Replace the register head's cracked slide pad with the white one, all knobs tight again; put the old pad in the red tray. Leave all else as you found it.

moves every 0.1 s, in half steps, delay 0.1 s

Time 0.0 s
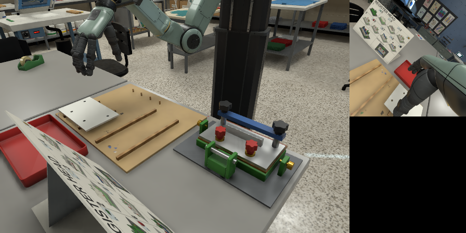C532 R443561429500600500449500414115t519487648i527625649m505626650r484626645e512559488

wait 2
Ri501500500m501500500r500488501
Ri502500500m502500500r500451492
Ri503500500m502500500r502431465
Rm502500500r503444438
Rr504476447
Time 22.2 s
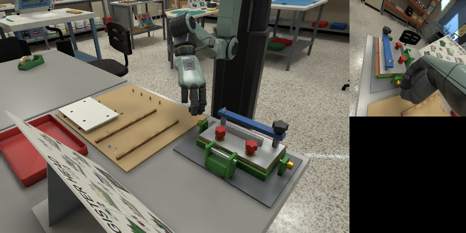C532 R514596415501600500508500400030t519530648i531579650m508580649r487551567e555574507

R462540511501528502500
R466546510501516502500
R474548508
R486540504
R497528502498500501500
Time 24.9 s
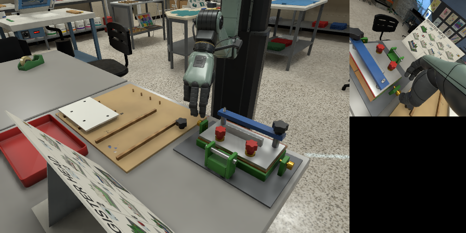C532 R522591407499600500461500408052t519521648i531591650m508591650r487548580e557574507

R570474457500534500500
R573478454500536500500
R576482452499536498500
R576484452499536498500
R577486454502536499500
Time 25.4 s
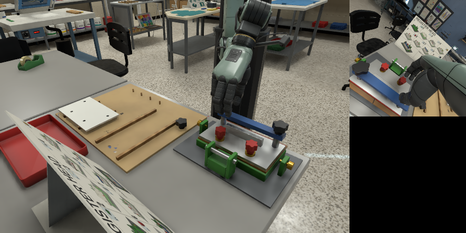C532 R542584395499600500433499426052t519521648i531591650m508591650r487548580e560572493

R577488454502536499500
R573488454500532500500
R570488457500524500500
R561490462501514497500
R550492470
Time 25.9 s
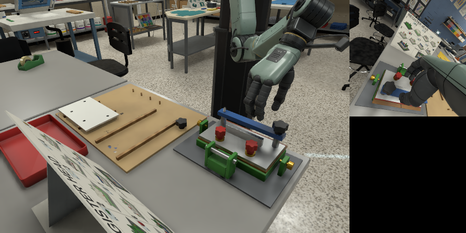C532 R563580382499600500413499451052t519521648i531591650m508591650r487548580e570566474

R530494480
hold
hold
hold
hold
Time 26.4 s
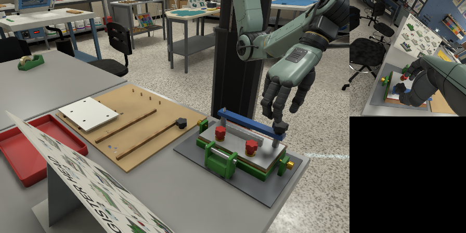C532 R570579378500600500412500453052t519521648i531591650m508591650r487548580e573563468

R500500500
hold
hold
R500524500
R501546502499500503500
R499548503
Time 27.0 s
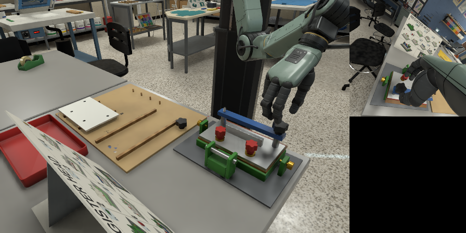C532 R570583378500600501412500452052t519521648i531591650m508591650r487548580e573564470

R500536500
R500520500
R500506500
hold
hold
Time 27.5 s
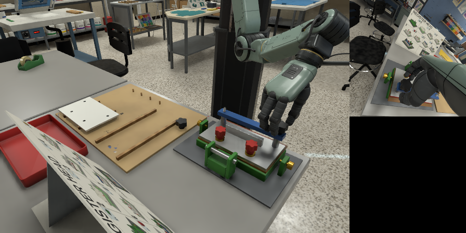C532 R570589378499600500412499452052t519521648i531591650m508591650r487548580e572565472

Rt500503501i500497501m500496500
Rt500507501i500494501m500493500
Rt500510500i500491500m500490500
Rt500511500m500490500
Rt500505500i500493500m500494500
Rt500499500i500494500m500500499
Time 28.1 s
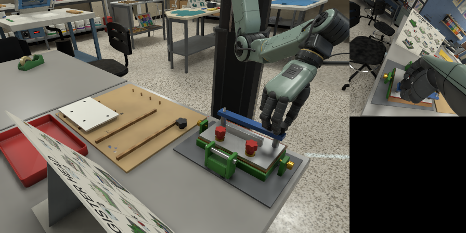C532 R570589378499600500412499452033t519530649i531582650m508582651r487548580e572565472

Rt501506498i499498499m500495498
R500500500500494500500t502518496i499495498m500490497r500500497
R501500502500464500500t502523494i499492497m499488496r500500496
R500500500499434498500
R498500501499422498500t501522494i499491498m500488496r500500497
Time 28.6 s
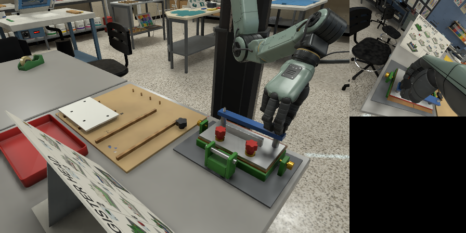C532 R571589378499600500423499436029t520532649i531579649m508581650r487548577e571566475

R498500501500422500500t501526492i498490497m500486495r500500497
R500500500500424500500t501528491i498488497m500485495r500500497
R500500500499426498500r500501497
R499500498499444498500t500528491r500501497
R499500498499474498500m500485494r500501497
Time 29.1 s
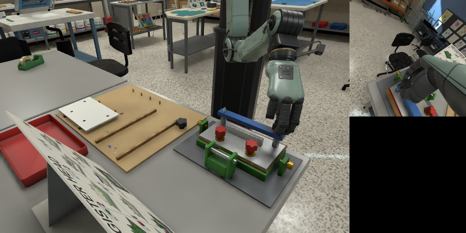C532 R570589378499600500484500401029t521532649i531579650m508580650r487549572e563570485

hold
Rr500501498
hold
Rt500515497i499495499m500493498
Rt501500500i499500500m500499500r500499501
R500500500t500499500i500501500m500501500
hold
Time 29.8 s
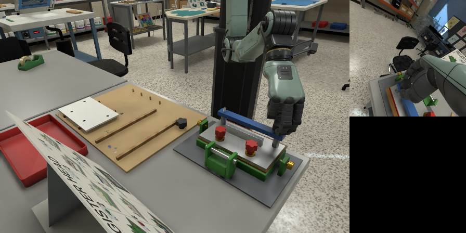C532 R570589378500600499490499401032t521530649i531580650m508581651r487550569e562570485

Rt500500499i500501500m500501500
Ri500501500m500501500
R498498494t500496500i500505500m500505500r500500501
R497494481t499494500i500508500m500507499r500499505
R497492478t499495500i500506500m500505499r500499507
R498496487t498499500i500502500r500499507
Rt498504499r500500505
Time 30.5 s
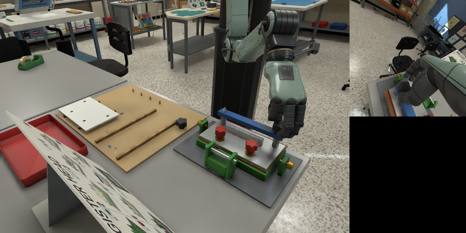C532 R570589375500600500490500401050t520519649i531588650m508588650r487548574e562569482

R499496498t499507499m500499500
Rt499509499
R489498495500504500500t499510499
R473498489500508500500t498511499
R465496480500510500500t498512499
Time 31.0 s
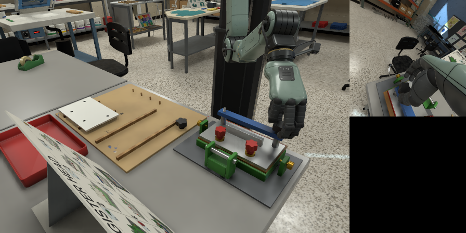C532 R570589375500600500489500401051t520518649i531588650m508588649r487548579e562569482

R469498470500512500500t498515498
R482498462498514501500t501516498
R501498458498514501500t504514498
R518500466500512500500t506508499
R530500480500512500500t506503500
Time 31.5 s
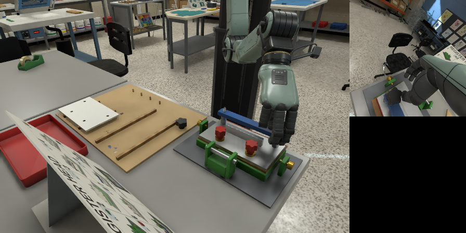C532 R563588367500600500477500403038t515531647i531587650m508588649r487548579e562567476

R530498495498514501500t502494501
R529498507498512501500t500491502
R523500521500512500500
R516502532500512500500t499491502
R505502540500512500500t497488502
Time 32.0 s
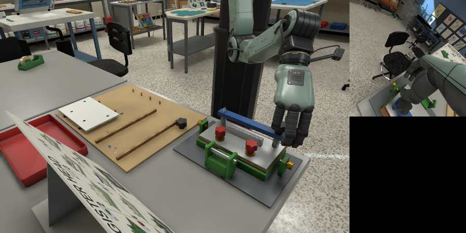C532 R571588366500600499466499406035t521533647i531587650m508588649r487548579e566566474

R488502544502512499500t495486502
R472502538502512499500t493488501
R457504526501512502500t490491500
R455502508501512502500t490498499
R458500491500512500500t493504499
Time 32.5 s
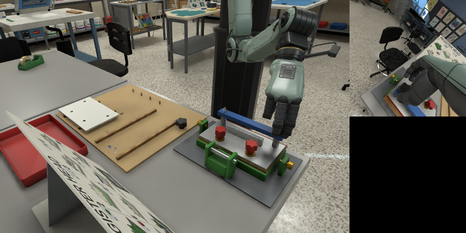C532 R567588375500600499454499411054t520515649i531587650m508588649r487548579e565569480

R467500479500510500500t496508499
R477500469501510502500t499510499
R491498465500512500500t503511499
R507498464500514500500t506511500
R523500473500514500500t509509500
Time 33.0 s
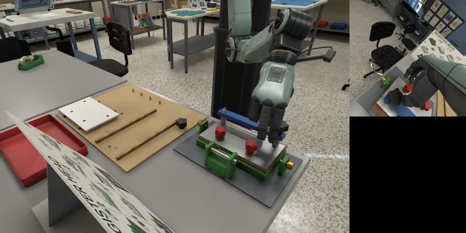C532 R561588370500600500445500416048t510520648i531587650m508588649r487548579e564567475

R535502484500512500500t511503501
R539502501500512500500t510498501
R534500518498512501500t508494502
R523502531500512500500t504492502
R509502539500514500500t500490502
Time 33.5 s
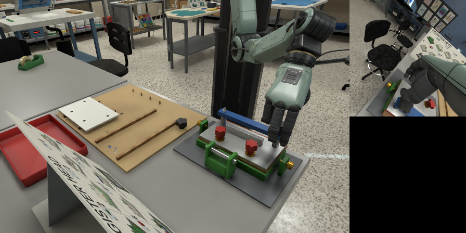C532 R568588367500600499436499423035t523533647i531587650m508588649r487548579e568565471

R494502542500512500500t496490501
R480502539503512501500t493491501
R467504529503512501500t490494500
R456502517500512500500t489500500
R455502501500512500500t490505499
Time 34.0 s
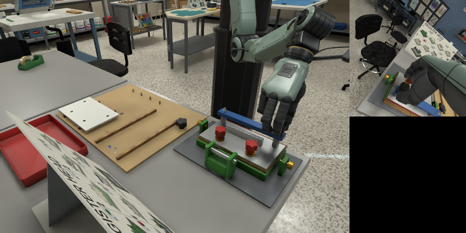C532 R567588376500600499427499432052t526516650i531587650m508588649r487548579e568567476

R460500483501512502500t493510499
R473500470501512502500t498512499
R489500464500512500500t503513499
R503498465500512500500t508511500
R519500471500512500500t511506500
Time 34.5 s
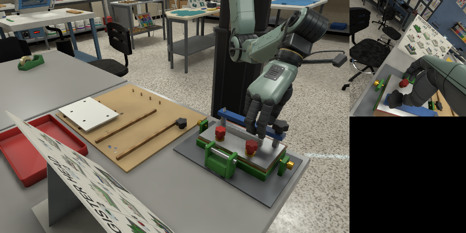C532 R558588372500600500420500440045t509524648i531587650m508588649r487548579e567565472

R531502482500514500500t511501501
R538502496500514500500t509496501
R535502513500512500500t506492502
R529502526500512500500t502490502
R517502537500512500500t498488502
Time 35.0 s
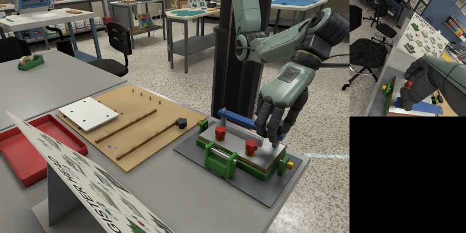C532 R566588370500600500413500451035t526533648i531587650m508588649r487548579e572562466

R501502542501512502500t494489501
R494502538503508501500t492492500
R493502522502504499500t489497500
Rt491501500
Rt493504499
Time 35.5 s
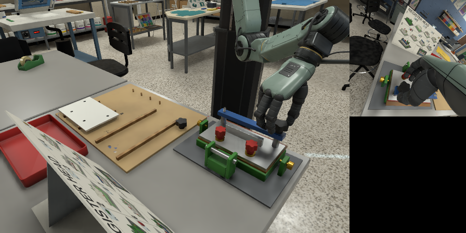C532 R567588377500600500409500459051t521517649i531587650m508588649r487548579e572564470

Rt495506499
R500500500t496503499i500504500m500504500
R509502503t498503499
R520506506t501502500i500498500m500498500
R517506503t503501500i500492500m500492500
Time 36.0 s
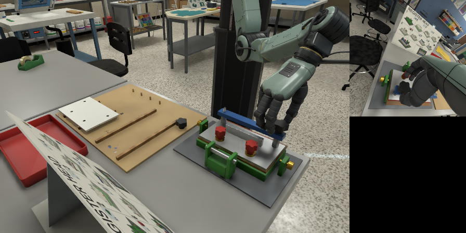C532 R568588377500600500409500459052t516520648i531591650m508591650r487548579e572564470

Ri500489500m500490500
Rt502501500i500493500
Rt501507500i499500500m500501500
Rt501512499i499500499m500499499r500500497
R501500502500494500500t501516498i499497499m500496498r500500496
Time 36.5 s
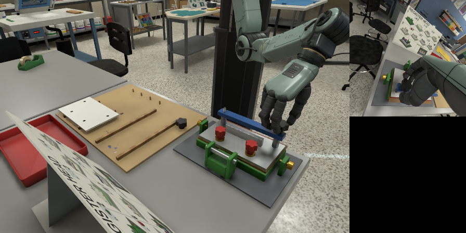C532 R570589377500600500409500459040t519523648i531581650m508582650r487548579e573564470

R501500502500464500500i500496499
R500498500500432500500i500493499m500493499r500500497
R498498501500420500500t500509498i500493499m500492499r500500497
R498500501497420499500t500511498m500492498r500500497
R498500501497422499500r500501497
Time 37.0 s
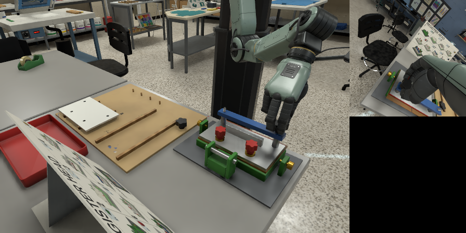C532 R571589378499600501434500425030t521531648i531579650m508581650r487549574e568568478

R498500501499426498500t499514497i499493499m499492498r500501497
R498500501499426498500r500501497
R498500501499426498500
R498500501500428500500m500492497r500501498
R497502499500428500500
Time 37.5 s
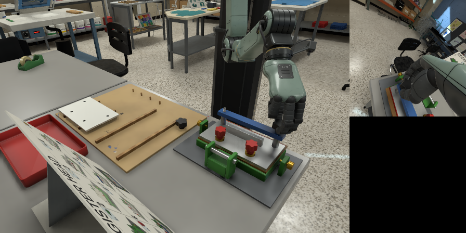C532 R571588378499600500501500400029t521531648i531579650m508580650r487550569e561570485

R497502499501426497500
R497500499501424497500r499501499
R499502498502420499500
R499502498502418499500
R499500498502420499500t499511497i499495498m500494498
